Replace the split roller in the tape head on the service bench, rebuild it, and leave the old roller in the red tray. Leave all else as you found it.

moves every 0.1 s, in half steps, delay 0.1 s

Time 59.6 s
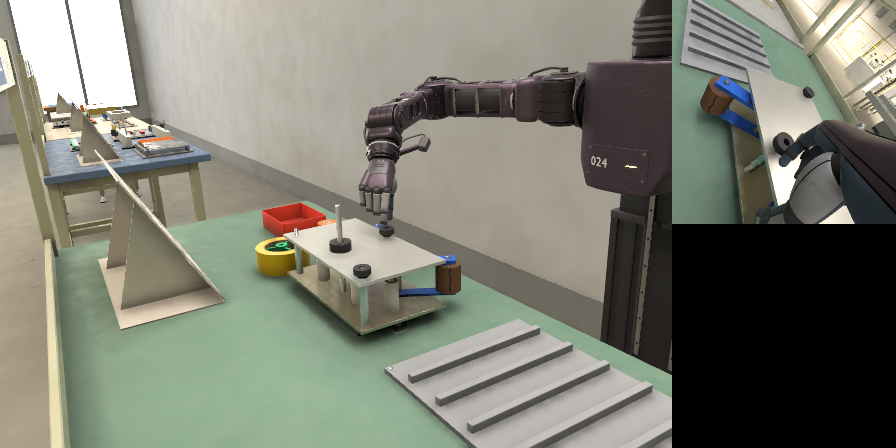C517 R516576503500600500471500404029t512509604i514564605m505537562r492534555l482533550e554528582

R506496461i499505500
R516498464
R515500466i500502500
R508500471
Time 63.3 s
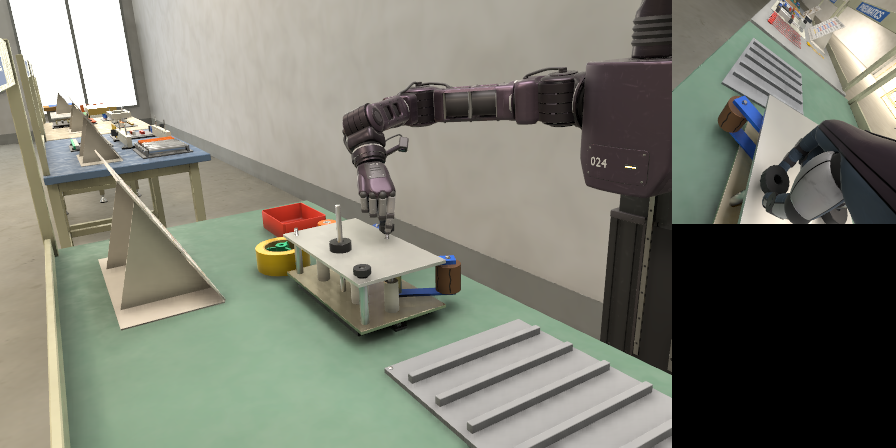C517 R517573493500600500514500401012t513522604i513556605m505538553r492535548l482535543e546529571

R502470521500518500500t501508498i501490497
R499486548501526502500t501505499i501494498m500500501
R499504575500532500500m500500502r500500501l500500501
R497516593500536500500i501494499l500499501
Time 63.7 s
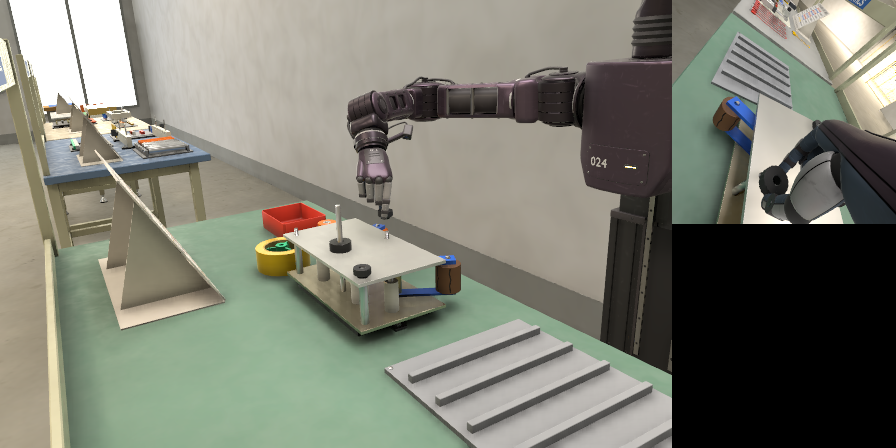C517 R516570502500600500497500400013t513521604i513556605m505538553r491536547l482535543e552528580

R497524602500538500500t501507499
R497528602502538499500t501506499m500500501r500500501
R497526602502538499500
R496526600500536500500l501500501
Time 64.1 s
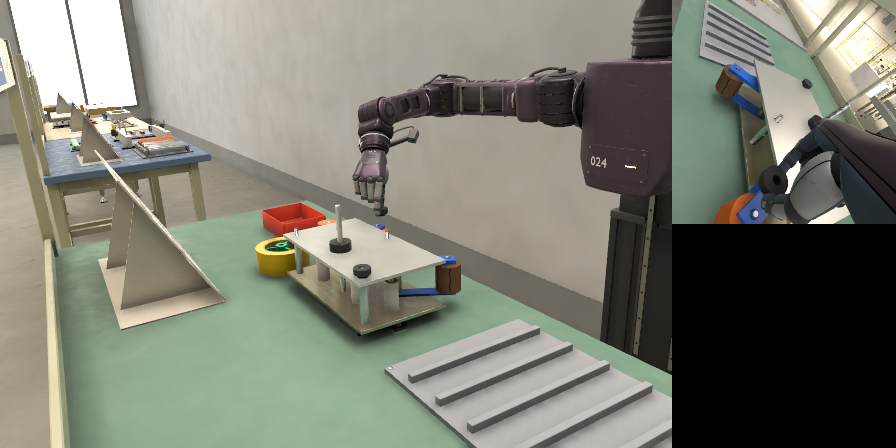C517 R515575524501600500470500405013t513521605i513556605m505538555r491535549l482534544e567527593

R497528602500536500500
R497528602503538501500e565494535
R495530598503538501500e558498529
R495532592500538500500e549498522
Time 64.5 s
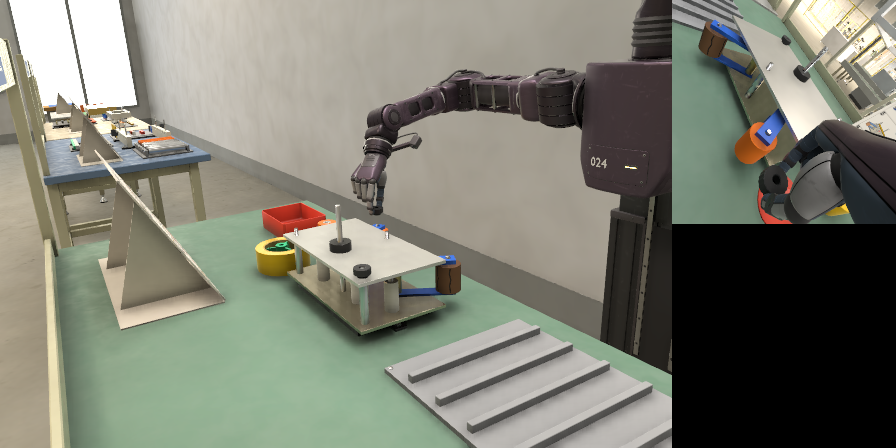C517 R515581545500600500445500416013t513521605i513556605m505538555r491536549l482534545e581526600

R496548572500538500500
R498570544502538499500
R499580520502532499500
R500572504501522502500t500508498i501492498l500500499
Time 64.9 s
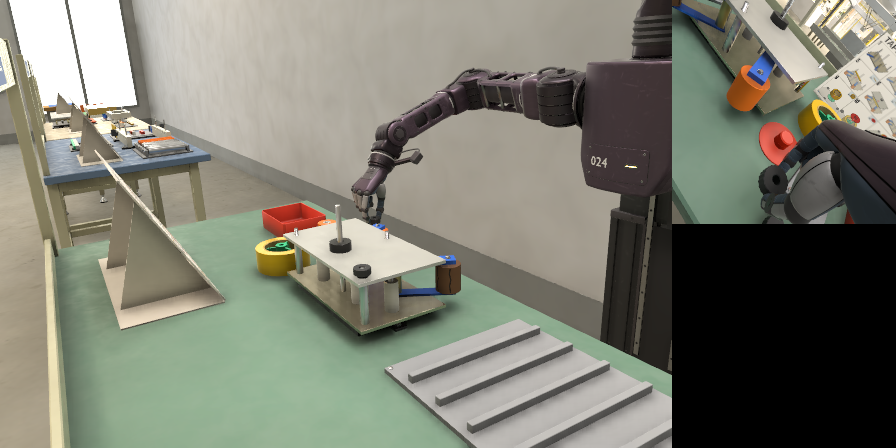C517 R514595557501600500425501434013t513521605i513556605m505538555r491536549l482534545e584525601

R501556497501512502500t500509498i501490498m500500499r500500499
R500538496t501511497i502489497r500500498l500501499
R501524497t501509498i501491498m500500498l500501499
Rt501505499i501494499m500500499
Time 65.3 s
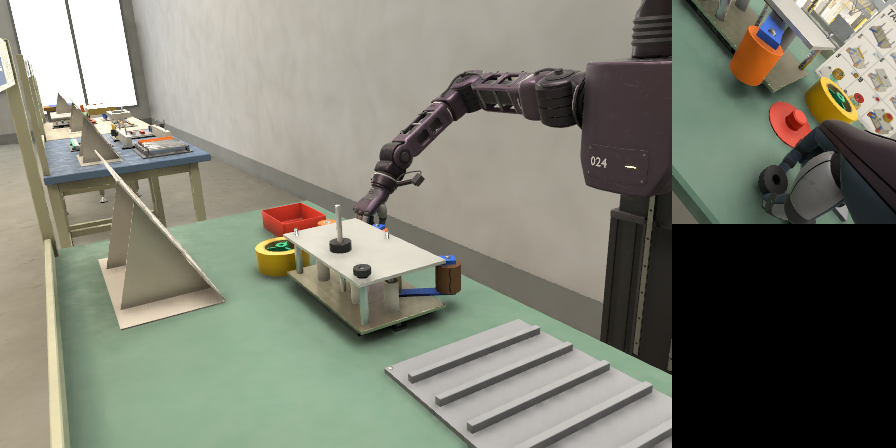C517 R514604557500600500422500438012t513522604i513556606m506538554r491536548l482535544e581526600

Rm500500501r500500501
Rl500499501
hold
hold
R501500497500502500500
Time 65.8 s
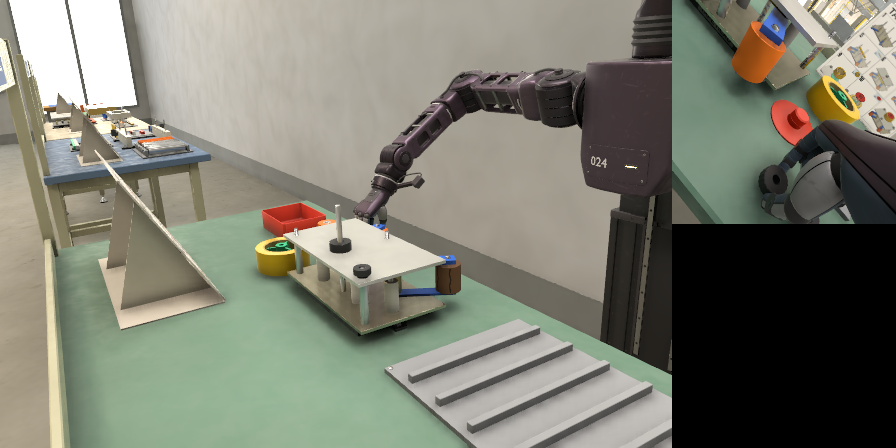C517 R514604557500600500422500438013t513521604i513556606m506537554r492536549l482534544e581526600

Rt500503499i500497499
R501498497t500501500i500501500
Rt500498500i500502500
R501496497t500496500i500504500
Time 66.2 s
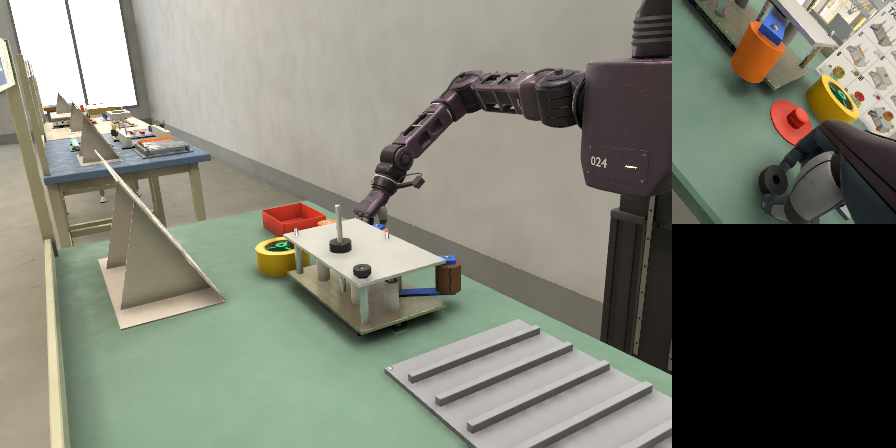C517 R514604557500600500421500438014t513521604i513558606m506538555r492536549l481534544e581526600

R501486497t500489500i500511500m500499502r500500501l500500501
R501472497500498500500t500489500i500512500m500499504r500500503l501499502
R502450493500494500500m500500505r500498505l501498503
R504426483500490500500t500497500i500503499m500500505r500499504l501498503
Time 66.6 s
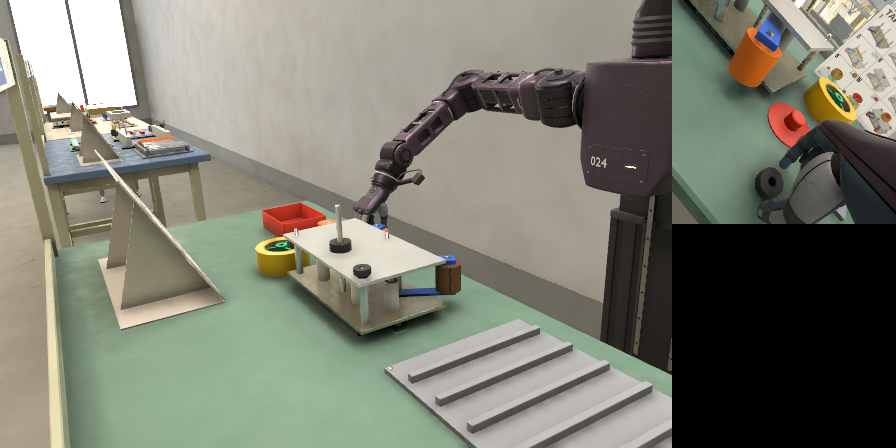C517 R514601557500600500422500438027t513512605i513567606m506537557r492535550l482534545e582525600

R510412464500486500500r500499503e521500509
R517414444500484500500m500500502
R520426424500484500500r500500502l500500501
R523444410500486500500m500500501
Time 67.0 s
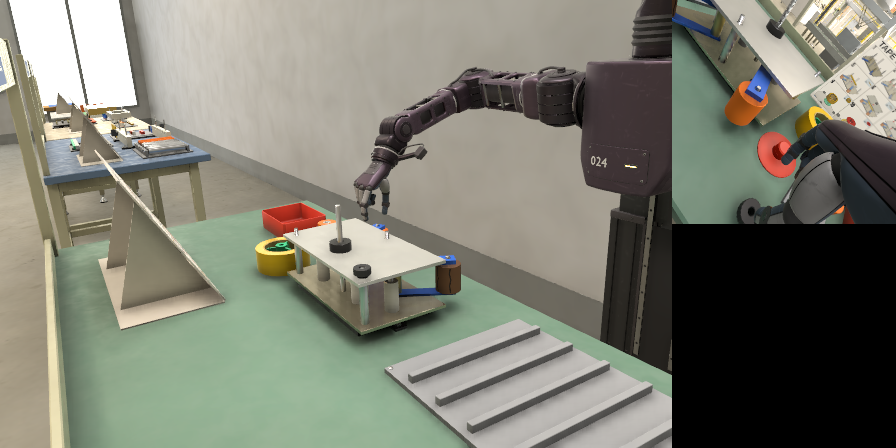C517 R516583548500600500429500430032t513509605i513570605m506537561r492534554l482532548e585525601

R521456400500486500500r500500501
R516462397500484500500l500501501
R510466393499484498500
R502472390499484498500
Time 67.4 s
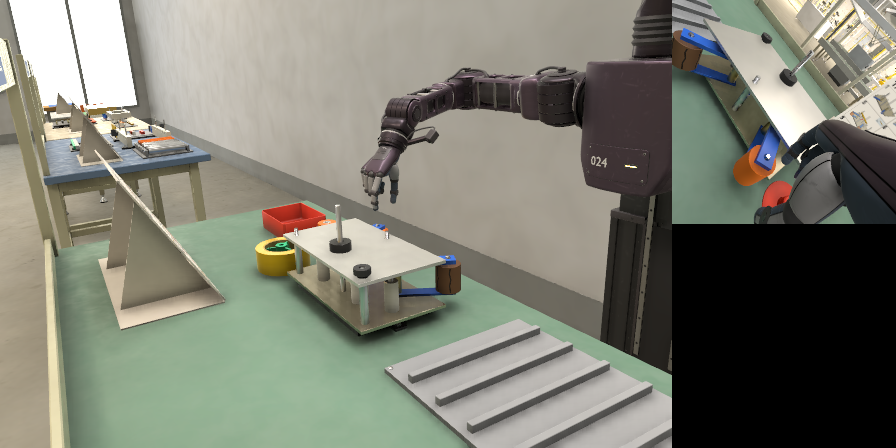C517 R520574531500600500436500424032t513509605i513570605m506537562r492534555l482532549e578525599

R494478389500486500500
R487484389500486500500
R481488389500484500500
R477490391498484501500
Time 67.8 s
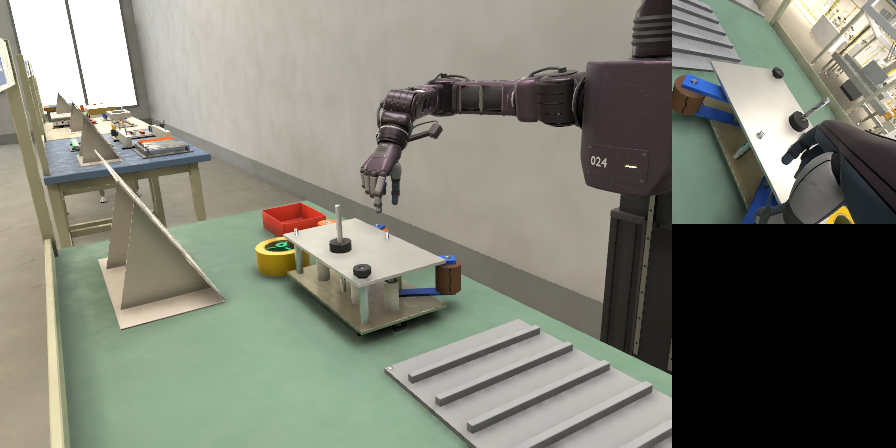C517 R518569505501600501445501416032t513509605i513570605m506537562r492534556l482533550e556528583

R475492392498486501500e429500416
R476496393500486500500
R476494393501486502500
R475494392499486503500
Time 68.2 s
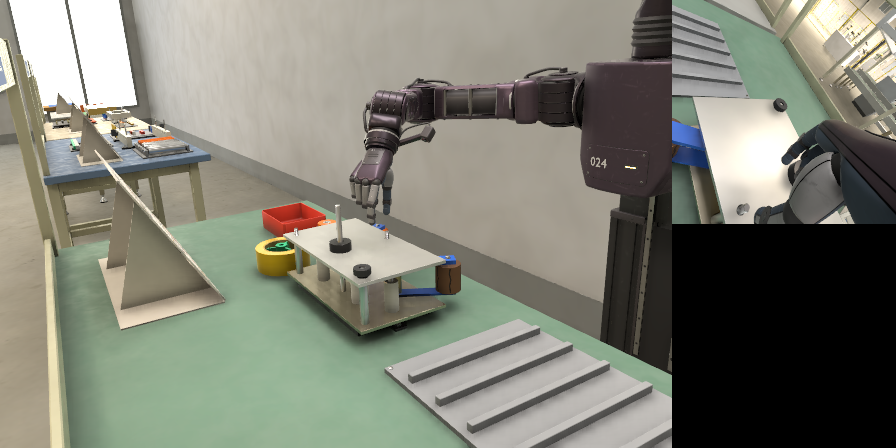C517 R513568483501600501455501411032t513509605i513570605m506537562r492534556l482533550e541528564

R473494392498486501500
R473496392498486501500
R476500398499486503500
R480510409499486503500
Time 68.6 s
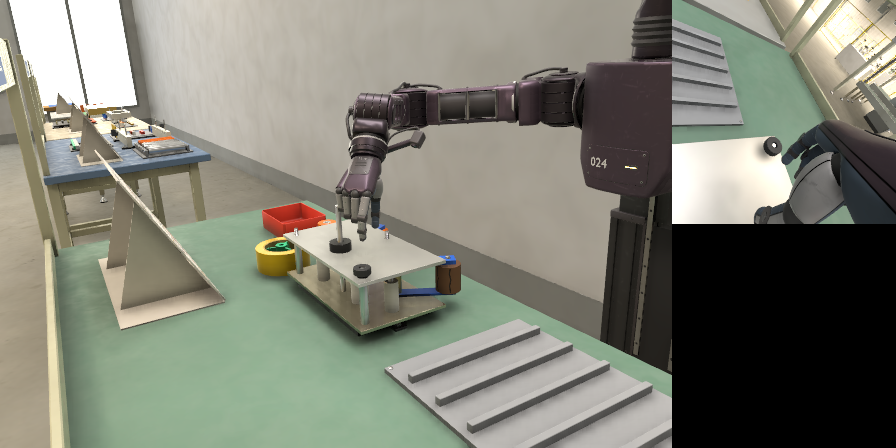C517 R507567460501600500464501407032t513509605i513570605m506537562r492534556l482533550e534529542

R486524437499488503500
R493538471
R498542494498498501500
R501540502e501514504
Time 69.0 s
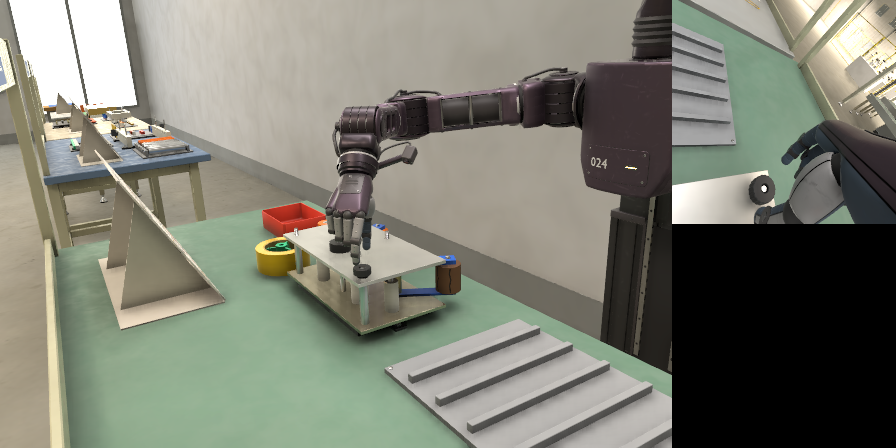C517 R504573449500600500471501404032t513509605i513570605m506537562r492534556l482533550e533533534

R501528502
R502512499501500502500
hold
hold
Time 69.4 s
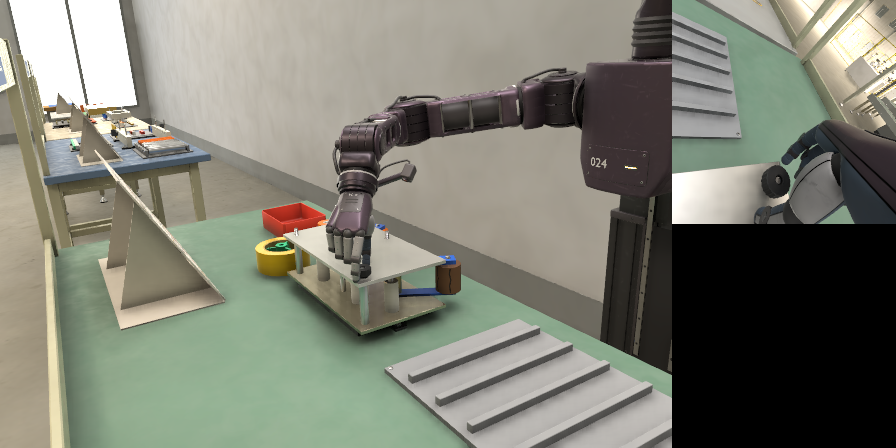C517 R504578449500600500471500404032t513509605i513570605m506537562r492534556l482533550e533534534

hold
R522496519
R540494536
R536496544
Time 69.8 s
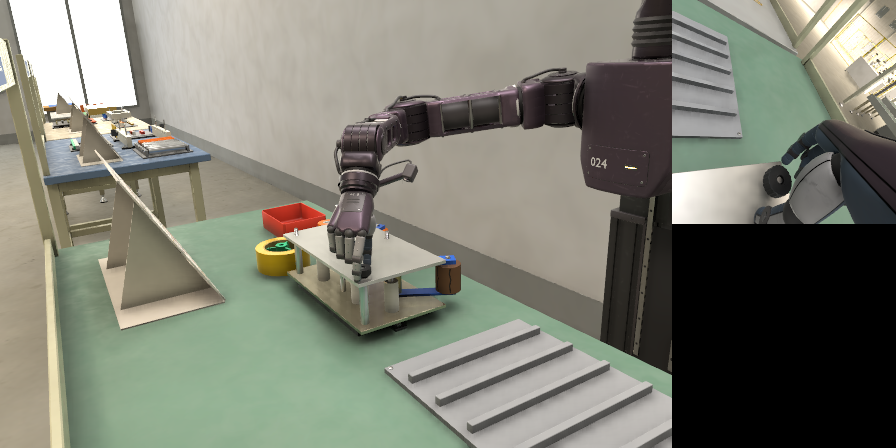C517 R506577452500600500471500404032t513509605i513570605m506537562r492534556l482533550e533534539

R520498540
R497500537i500491501
R477500535500502500500i498489501
R461500521i496489500
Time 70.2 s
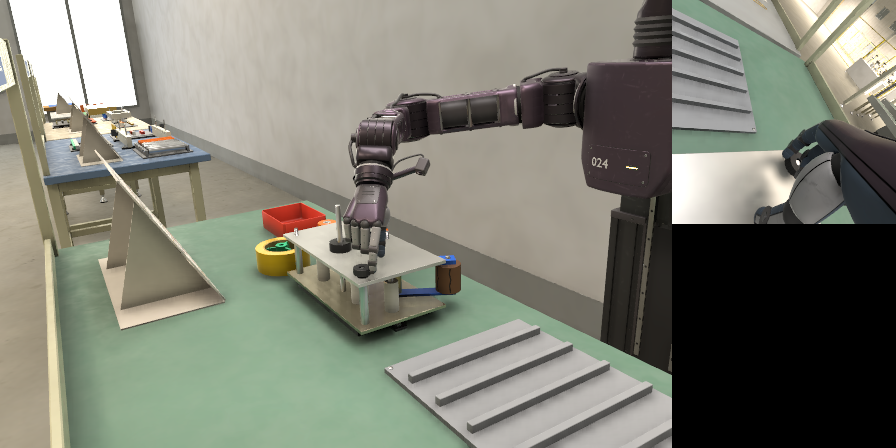C517 R510577459500600500472500404034t513509605i517575605m506537562r492534556l482533550e535534546

R453500501i495494500
R469500475i499501500
R488498464i500503500
R508496465
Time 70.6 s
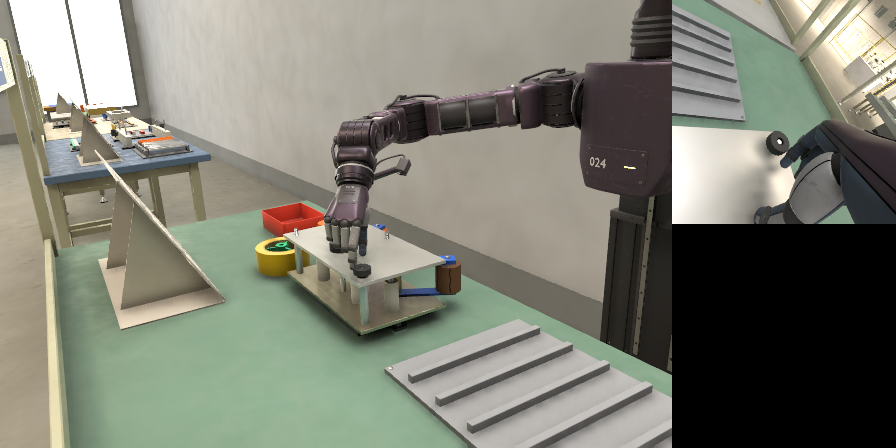C517 R502577458500600500471500404030t513509605i512567606m506537562r492534556l482533550e534534541

R525498471i501503500
R538498483i501503500
R547498499e501492515
R538498520i503496500
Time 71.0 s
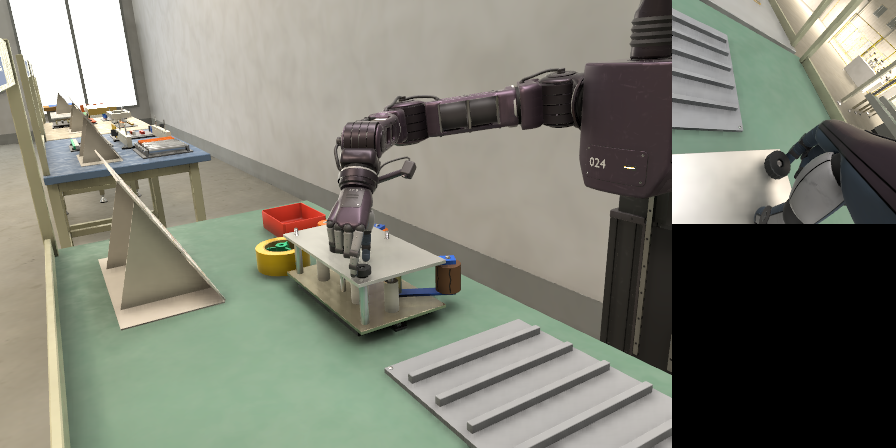C517 R506577453500600500470500405034t513509605i511575605m506537562r492534556l482533550e534534540

R522498534i503493500
R498500539i501490500
R479500534i500489500
R463500521i497489500
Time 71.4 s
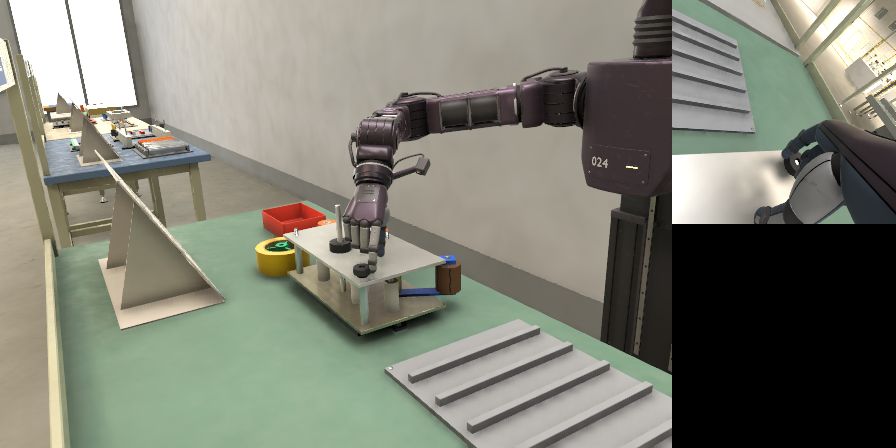C517 R510576459500600500472500404033t513509605i518573605m506537562r492534556l482533550e535533545

R456502502i495495500
R469502480i498500501
R488498464i499504500
R510496464
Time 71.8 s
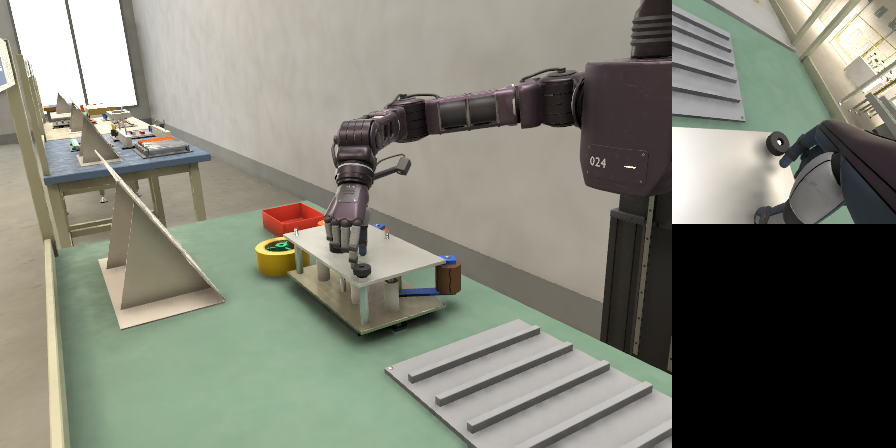C517 R502577458500600500471500404029t513509605i513565606m506537562r492534556l482533550e534534541

R525498471i500504500
R539498485i500504500
R547498499i502501500
R540498519
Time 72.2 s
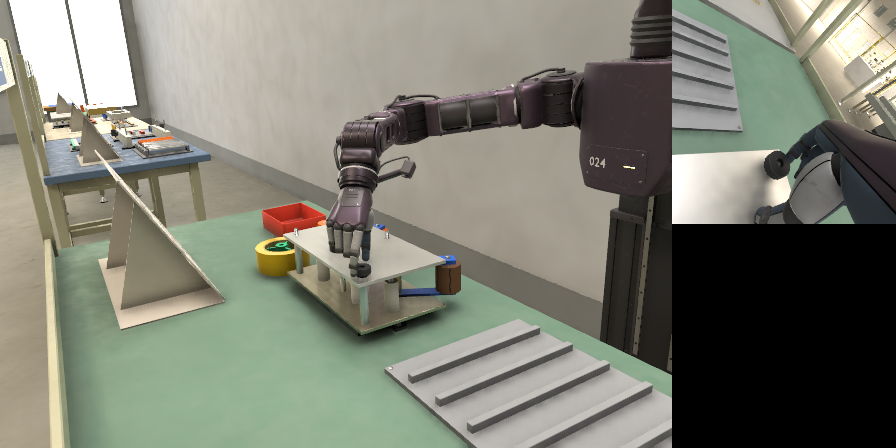C517 R506577453500600500470500405034t513509605i511576605m506537562r492534556l482533550e534534540

R522500534i502493501
R498500539i501490501
R478500537i500488501
R462500523i498487500
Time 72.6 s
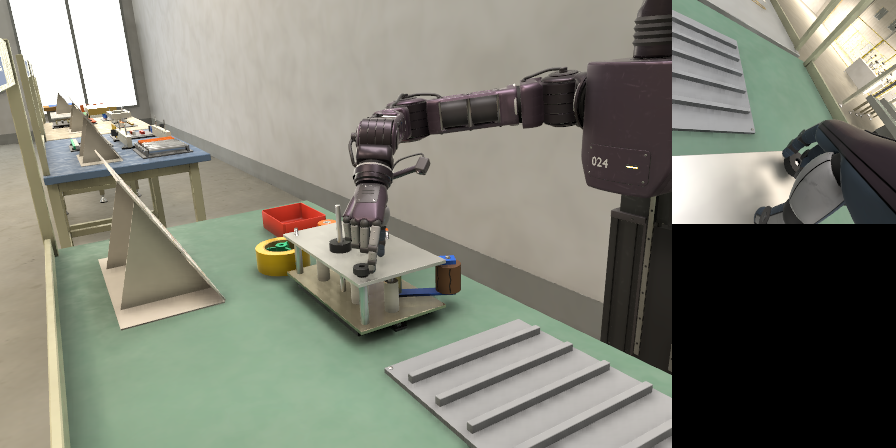C517 R510576458500600499472499404035t513509605i518576606m506537562r492534556l482533550e535534545

R451502506i495489499e498494490
R463504482i496497499e494492472
R486500465i497502500
R512496463i499505500
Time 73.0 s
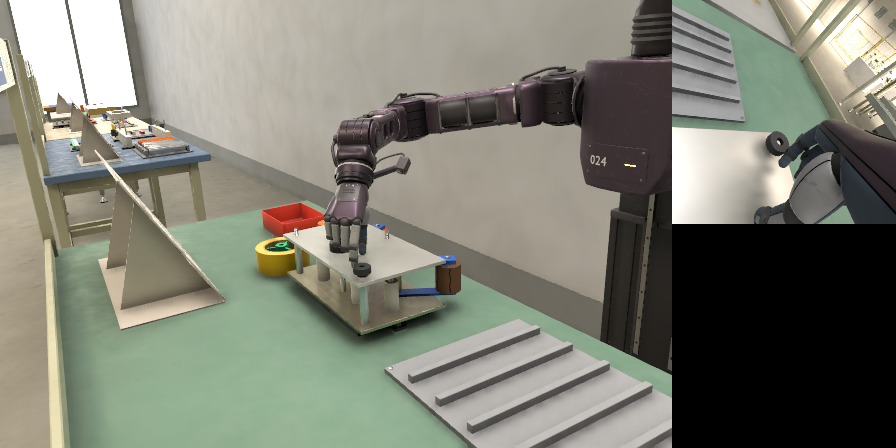C517 R501577459500600500471500404028t513509605i514564605m506537562r492534556l482533550e534533541

R527496470i500506500
R539498485
R547498499i502501501
R538496520
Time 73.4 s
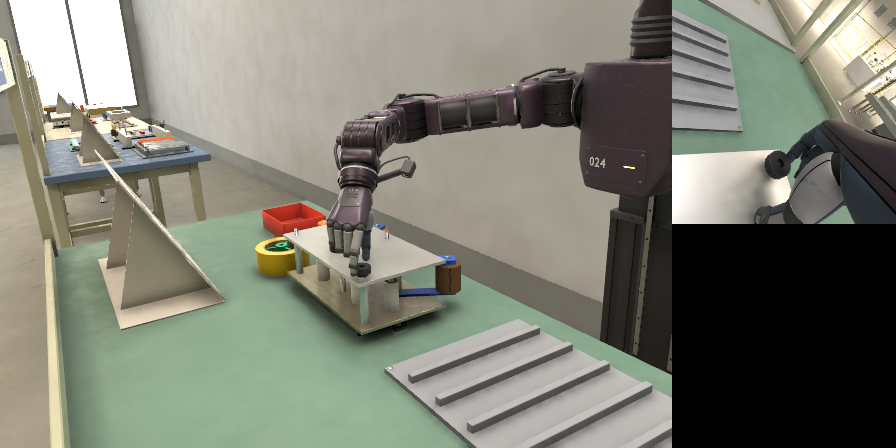C517 R506577453500600500470500405034t513509605i511576605m506537562r492534556l482533550e533533540

R522498534i502493501
R498500539i502490501
R480500536i500487500
R461500521i498487500
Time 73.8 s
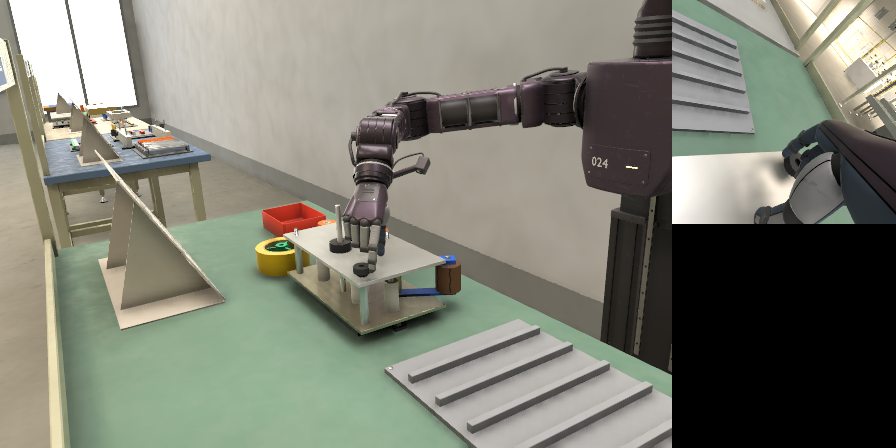C517 R510576458500600500471499404036t513509605i517578605m506537562r492534556l482533550e534533544

R453502505i495489499
R465504481i497497499
R487502466i497503500
R510496464i498505500
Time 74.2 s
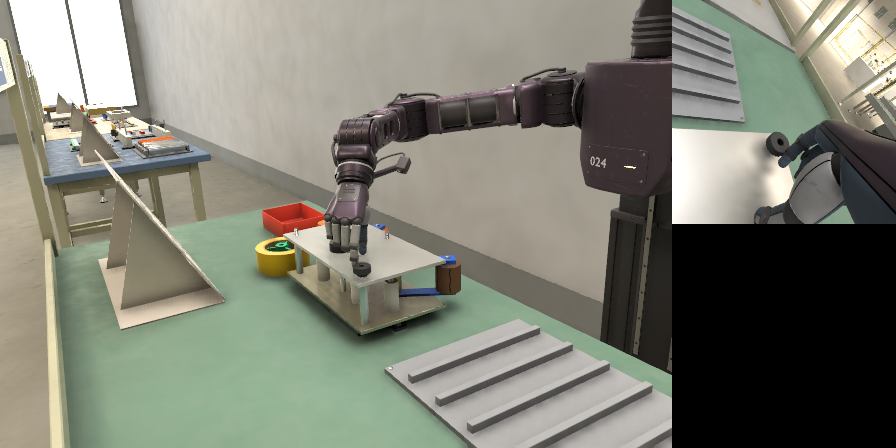C517 R502577458500600500471500404028t513509605i514563605m506537562r492534556l482533550e534533541

R527496470i499507501
R540498482i501506500
R547498499i502502500
R538498520e504490533
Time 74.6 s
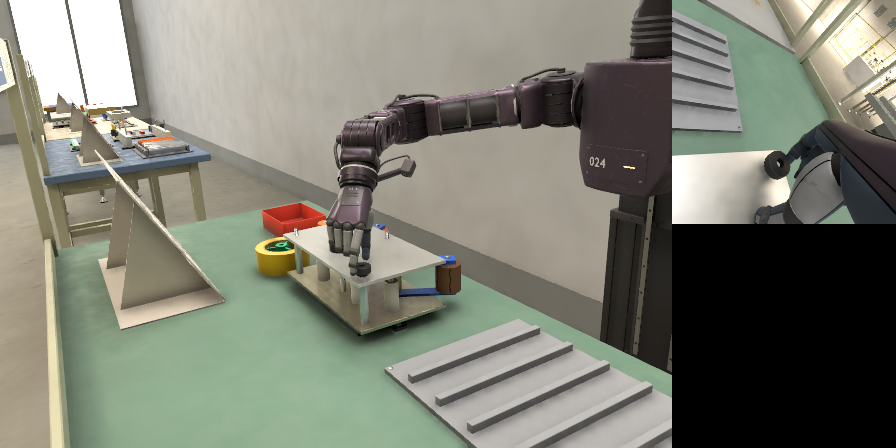C517 R506576453500600500470500404034t513509605i511575605m506537562r492534556l482533550e534533540

R522498534i502494501e506492538
R498498539i501491501
R478500537i500488501
R462502523i498487500
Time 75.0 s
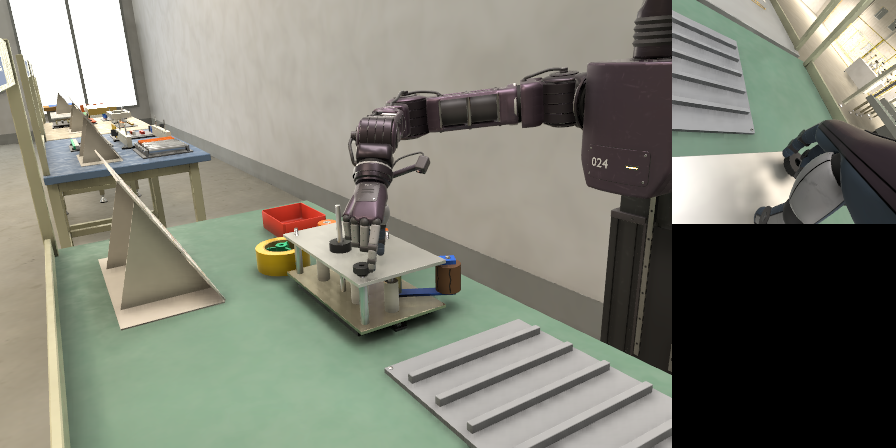C517 R510576458500600499472499404036t513509605i518578605m506537562r492534556l482533550e535533545

R452502508i494487500
R457504484i494496499
R483502466i497502500
R509496462i499505500
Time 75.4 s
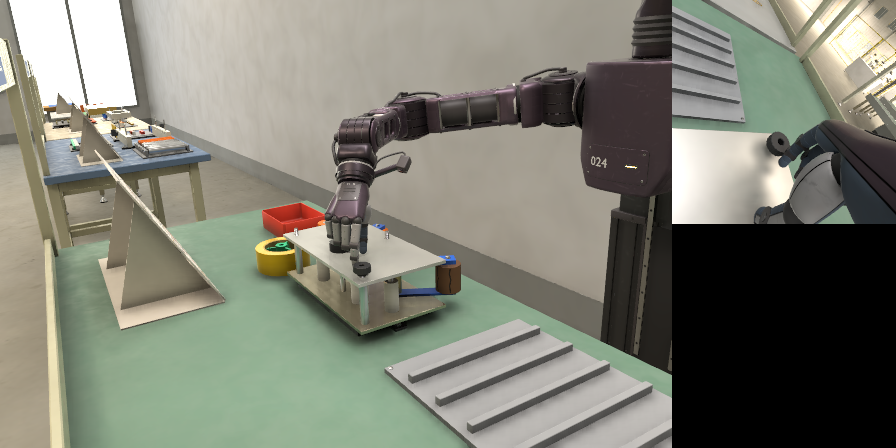C517 R501577459500600500471500404029t513509605i514564605m506537562r492534556l482533550e534533541

R525496469
R523498482i500504500
R516498492i502501500
hold
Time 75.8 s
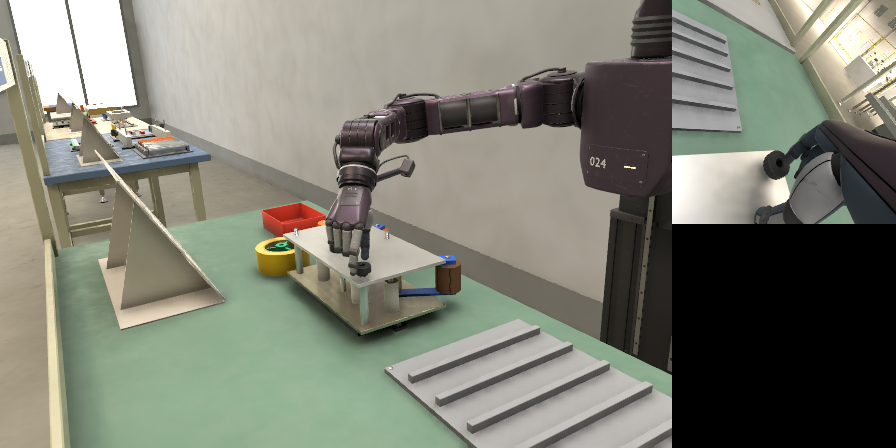C517 R504576453500600500470500405032t513509605i511572605m506537562r492534556l482533550e533533538

Ri502498500
Ri501497500
R512498504i501496500
R528498506
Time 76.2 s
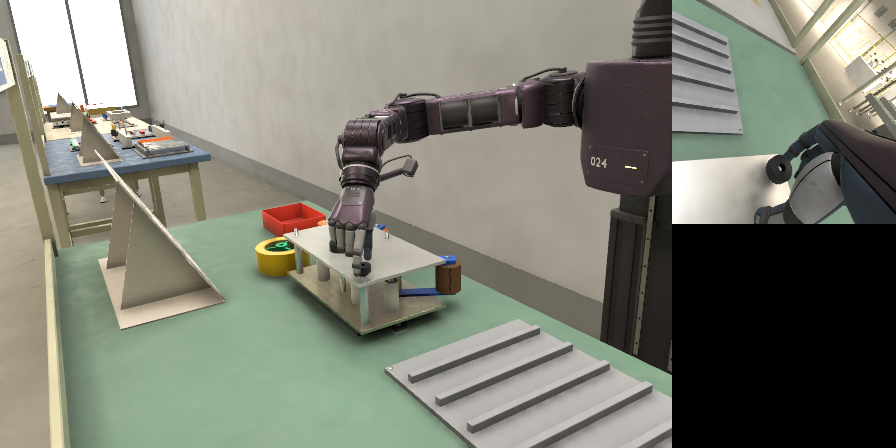C517 R505576453500600500471500404033t513509605i513573605m506537562r492534556l482533550e533533538

R534498515i501494500
R528500528
R510500537i500490501
R487500539i499489500
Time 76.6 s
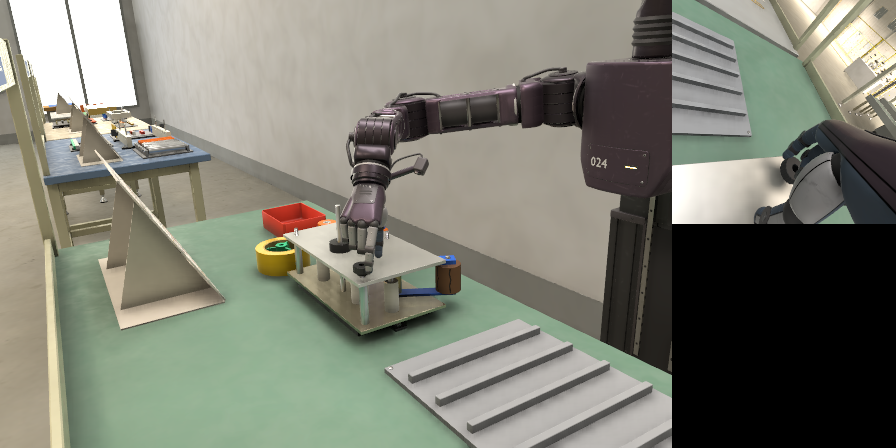C517 R510576456500600500471500404034t513509605i515575605m506537562r492534556l482533550e534533544

R468500527i498490500
R459500510i497496500e498492494
R467500487i499502500
R480498469i499505500
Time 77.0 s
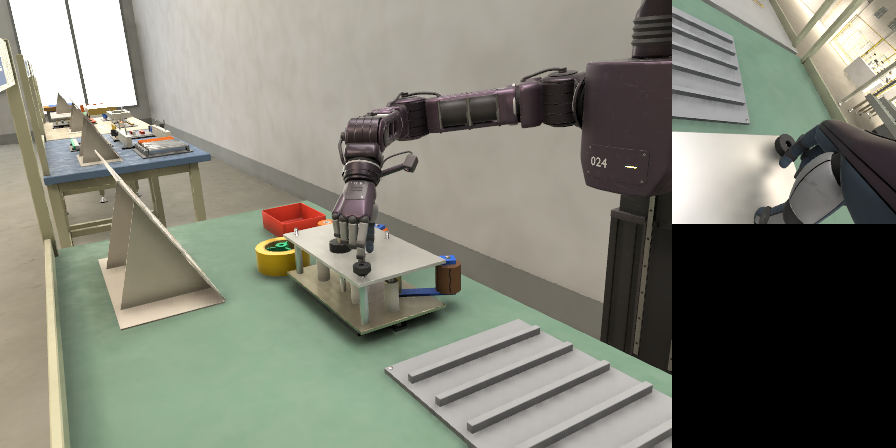C517 R503576461500600500471500404029t513509605i513564606m506537562r492534556l482533550e534532544

R499498464
R517498466i500504500
R532498477
R544498492
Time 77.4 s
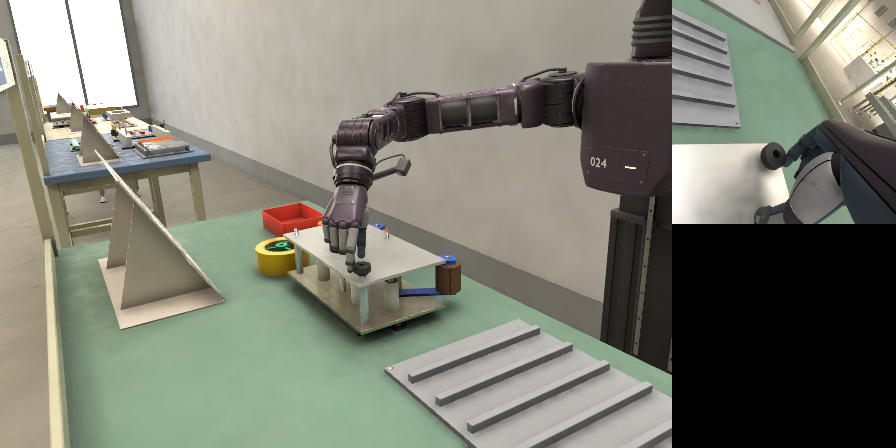C517 R503576454500600500470500405032t513509605i511570605m506537562r492534556l482533550e533532539

R543498511
R532498528i503494500
R510500537i502491501
R487500539i501489500
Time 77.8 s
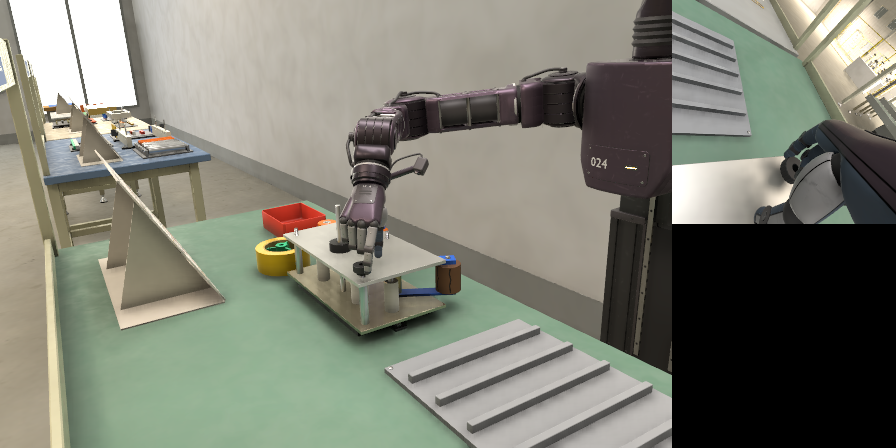C517 R510576456500600500471500404035t513509605i514577605m506537562r492534556l482533550e534532544

R470500529i498489500
R459502510i496494499
R465502488
R480498471i499503500
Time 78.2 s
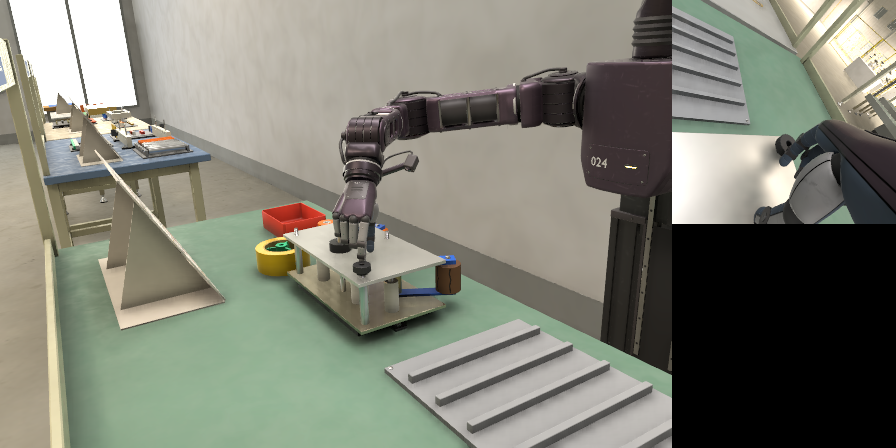C517 R503576461500600500471500404029t513509605i513565605m506537562r492534556l482533550e534533544

R500496466i499504501
R525498469i500504501
R538498481i500503500
R539498496e500494506
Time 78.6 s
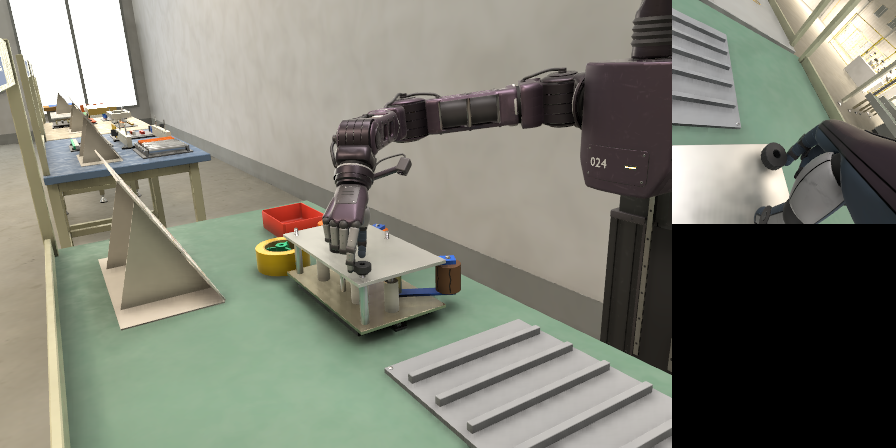C517 R504576454500600500471500404033t513509605i511574605m506537562r492534556l482533550e533533539

R532498511i502494500e503494518
R526500524i501492500e504496526
R510502537i501491500e506496538
R489502549i499492500
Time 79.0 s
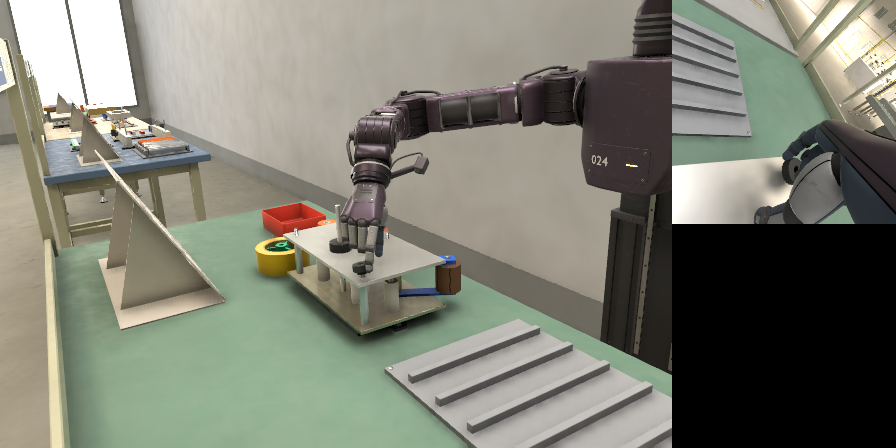C517 R510576456500600500471500404032t513509605i514571605m506537562r492534556l482533550e534532544

R463498538
R446498506i499501500
R455500466i500503500
R483498434i500503500
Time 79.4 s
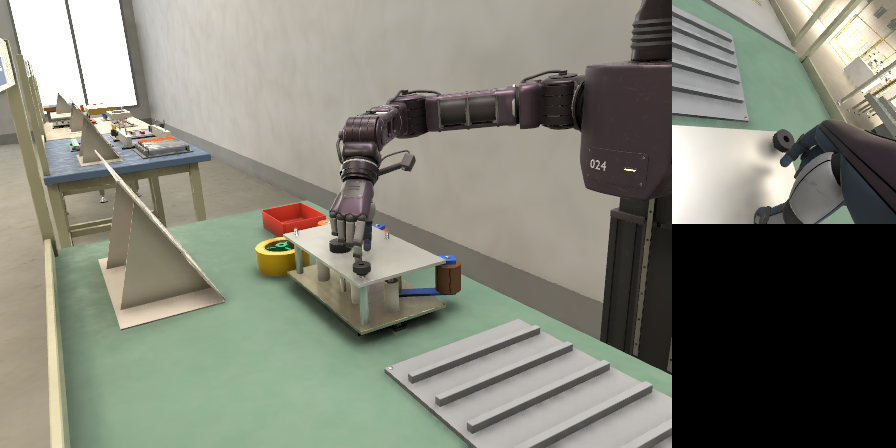C517 R502576461500600500471500404030t513509605i513567605m506537562r492534556l482533550e534532543

R509498430
R522500453
R523500481
hold
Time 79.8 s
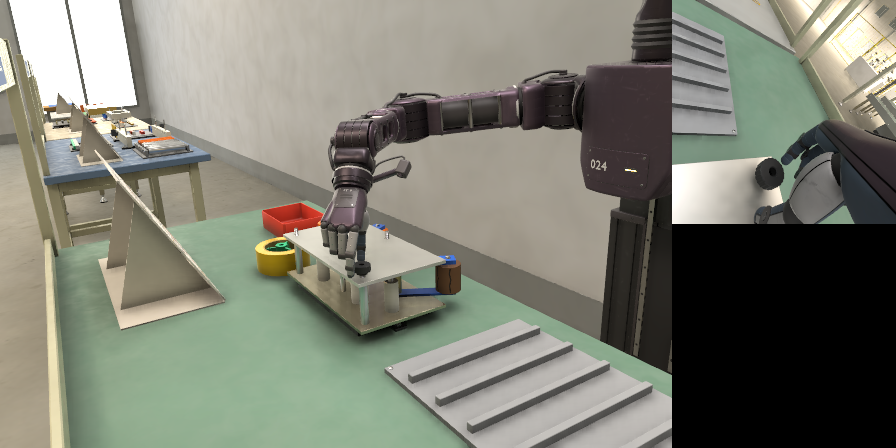C517 R503576450500600500471500404031t513509605i513569605m506537562r492534556l482533550e533532534

R506500498
hold
hold
Rt500505500i500495500
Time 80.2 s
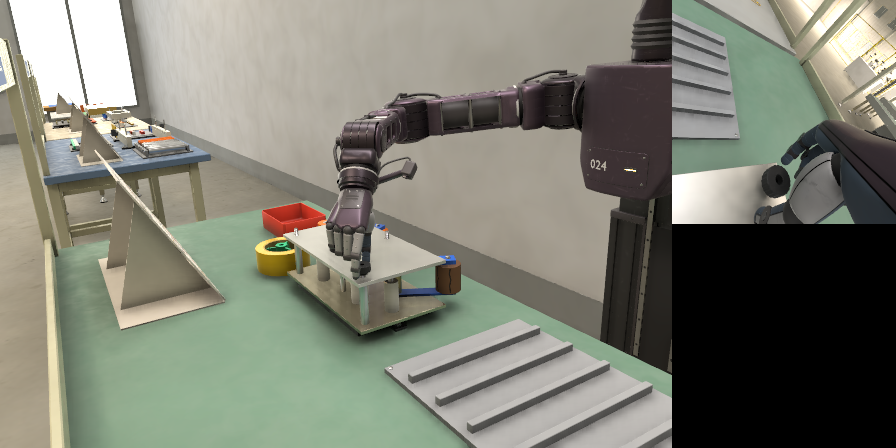C517 R504576449500600500471500404031t513509605i513569605m506537562r492534556l482533550e533533534

R503498501
Rt500505500i500495500
Rt500504500i500495500
Rt500504500
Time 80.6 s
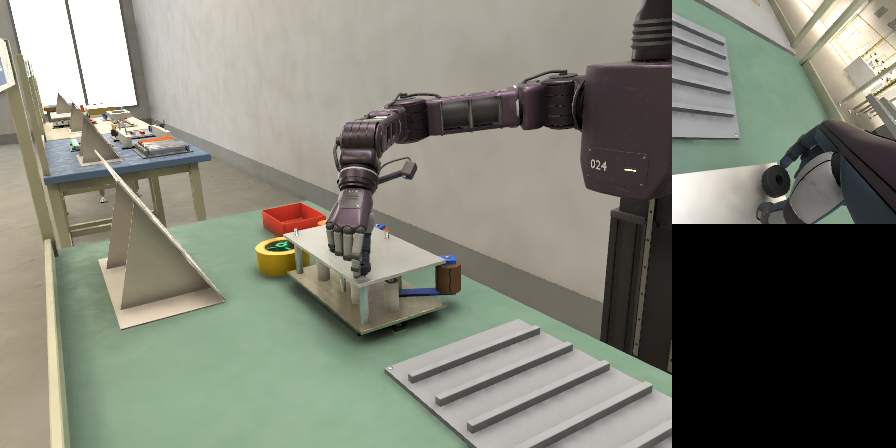C517 R504576450500600500471500404024t513514605i513564605m506537562r492534556l482533550e533533534

Rt500504500i500496500
Rt500504500i500496500
Rt499504500i499496500
Rt499505500i499496500
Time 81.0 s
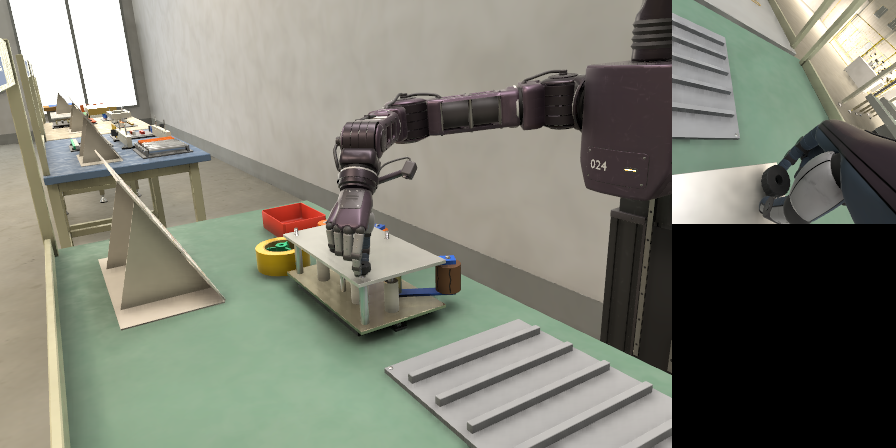C517 R504576449500600500471500404016t513519605i513559605m506537562r492534556l482533550e533533534

Rt500505500i500501500
Rt500502500
Rt500504499i501494499
Rt501508497i502487497m500500497r500500498l500500498
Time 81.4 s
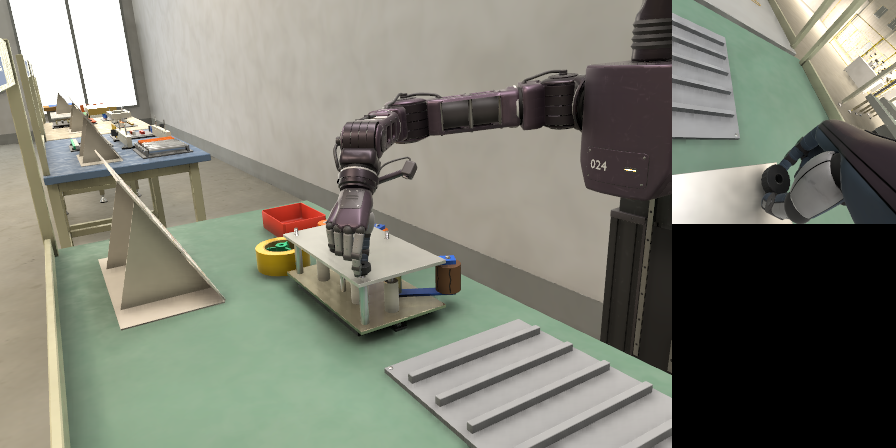C517 R504576450500600500471500404013t513522605i513559605m506537562r492534556l482533550e533533534

Rt501513496i502485496l501500498
Rt501514496r500500497
R504498499500494500500i501488497m500500497l501501498
R504498499500488500500r500500498
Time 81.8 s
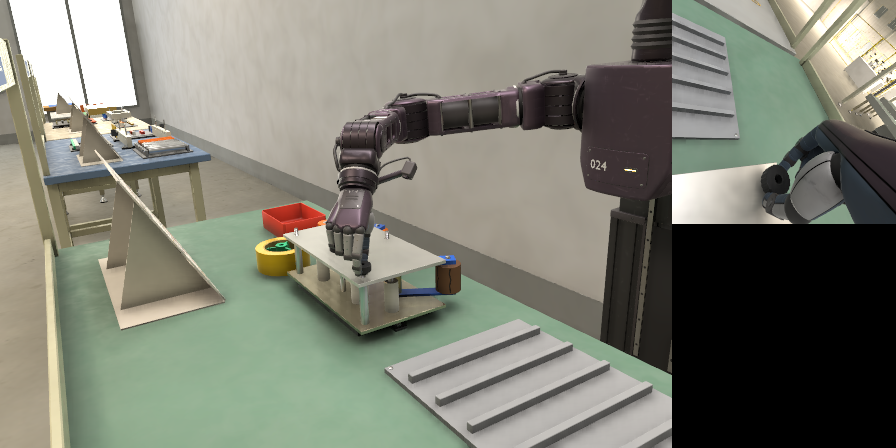C517 R504576449500600500471500404012t512522604i513557605m506537559r492534553l483533548e533533534

R502498499500480500500m500500497r500500498l500500498
R502498499500474500500t502513497m500500497r500500498l500500498
R502500499500468500500
R504498499500466500500m500500498r500500498l500500498
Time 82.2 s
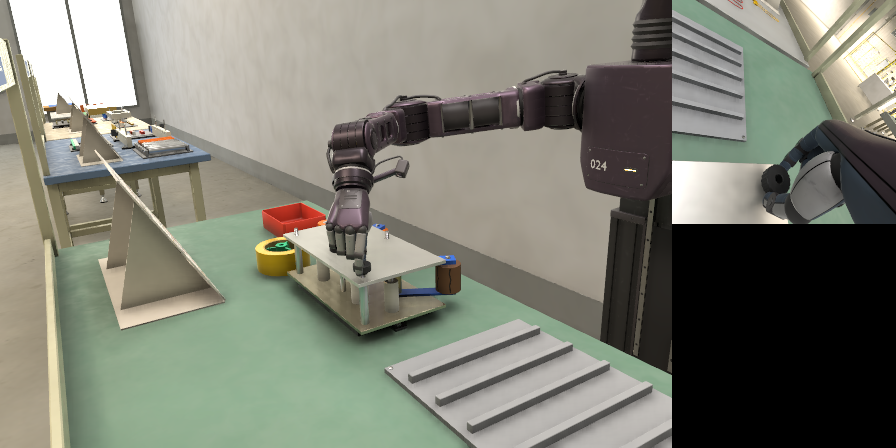C517 R503576449500600500490500401011t513523604i513557605m506537555r492534551l482533545e533534532

R504498499500468500500
R504498499500472500500m500501498r500501498l500501499
R504498499500478500500
R504496499500484500500
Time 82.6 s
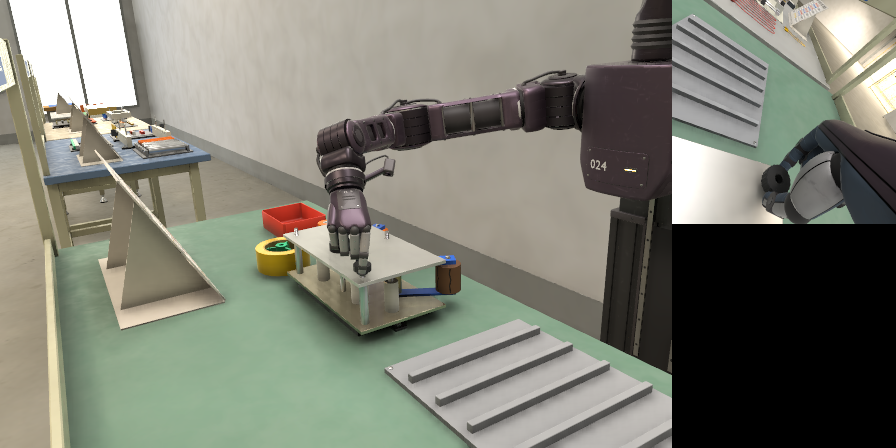C517 R504576449500600500510500401012t513523604i512557605m506538553r492535548l482534544e533536529

R503486501
R503474501r500501499l500501499
R505460507501506502500
R505458519500512500500
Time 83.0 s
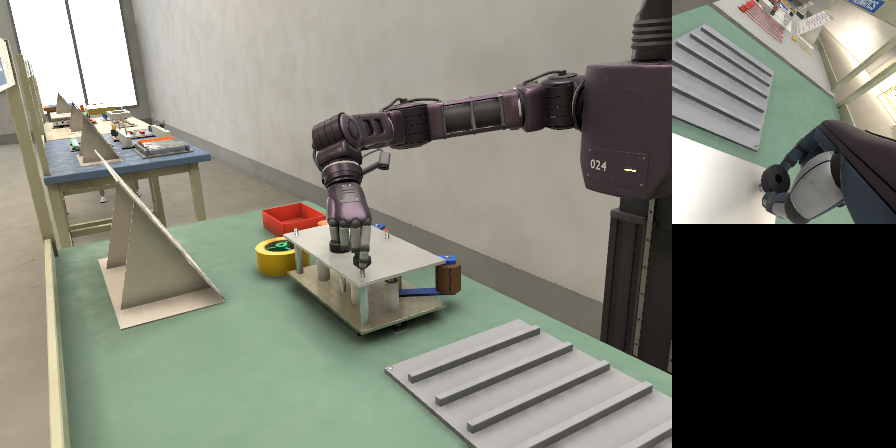C517 R504571450500600500512500401012t513523604i512557605m506538553r492535548l482535543e533534529

R510468554500520500500e503480569
R517486588500526500500e510482603
R520496608500528500500
R521502614502528499500
